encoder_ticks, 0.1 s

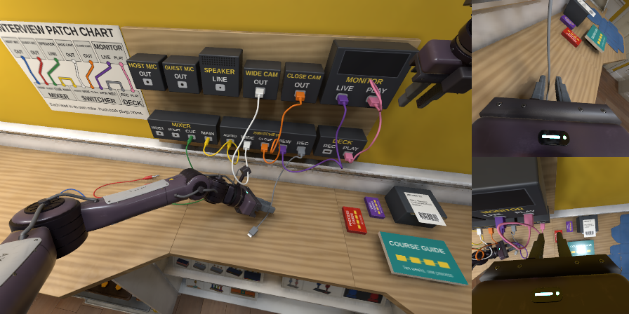R joints -5 132 26 102 -74 28 -43, 502 -386 450, 41 -9 -91, -21 -98 0, 25. L joints 62 22 -90 78 -29 13 76, 505 -131 61, 3 -83 -56, -89 -28 36, 20. Torso joints 743. Base. Head -2 44. Camera 138 -5 658, 72 -3 -70, -4 -100 0
1990,3551,2340,3208,1205,2367,1562,25,2754,2303,1027,2936,1713,2198,2911,20,743,0,0,2048,2021,2548

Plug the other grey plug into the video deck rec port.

1990,3551,2340,3209,1205,2367,1562,25,2752,2293,1027,2927,1715,2195,2910,20,743,0,0,2048,2021,2549
